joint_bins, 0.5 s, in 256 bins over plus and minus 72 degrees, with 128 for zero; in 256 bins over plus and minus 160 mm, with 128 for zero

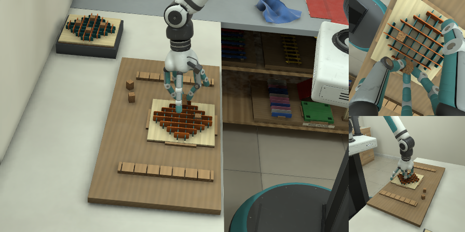R joints -11 39 106 16 44 11, 519 141 90, -19 16 -97, 95 -20 -22, 16, tips 0 -15 147, 96 -31 141, 10 14 148, -10 13 146, -96 -31 142. Torso joints 710. Camera 292 1443 1068, 15 -77 -63, -97 -25 7

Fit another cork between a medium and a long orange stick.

129 131 127 130 127 124 2 128 128 128 128 128 128 129 128 128 128 129 127 128 128 128 128
